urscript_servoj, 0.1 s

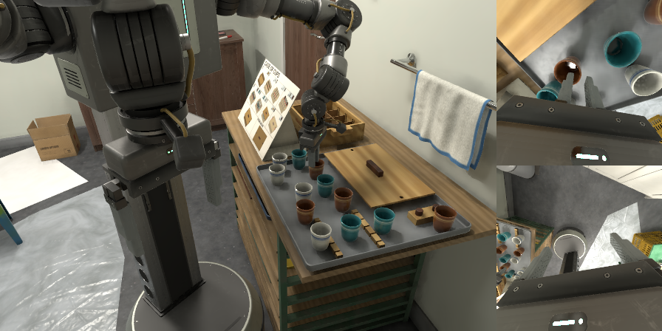R joints 113 34 -107 97 -84 18 151, 544 -276 430, 0 0 -100, 0 -100 0, 110. L joints 56 62 -105 119 -61 -37 -25, 278 401 88, -3 10 -100, 23 -97 -10, 22. Torso joints 885. Base. Camera 863 -449 718, -62 58 -53, 71 70 -7
servoj([1.9651, 0.5942, -1.8734, 1.6914, -1.4579, 0.3130, 2.6363]) # right
rq_move(0) # right
servoj([0.9703, 1.0781, -1.8348, 2.0797, -1.0608, -0.6506, -0.4293]) # left
rq_move(204) # left
set_torso([0.885])
set_base([0.000, 0.000, 0.0000])

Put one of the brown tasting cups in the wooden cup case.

servoj([0.9659, 1.0757, -1.8347, 2.0730, -1.0542, -0.6514, -0.4356]) # left
set_base([0.000, 0.000, -0.0001])
